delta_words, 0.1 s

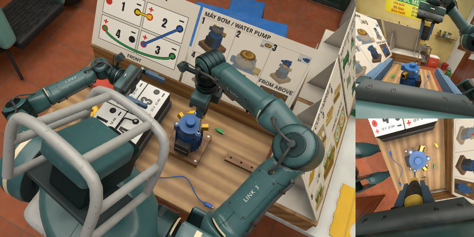R 101 844 552, 0 100 0, 45 0 89, 29. L -54 919 667, 88 0 -47, -47 0 -88, 110. Base. Camera 1163, 3 85 52, 100 -3 0

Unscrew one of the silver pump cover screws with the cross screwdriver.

R down 3 tipaway 0 close 29 L right 0 tipaway 0
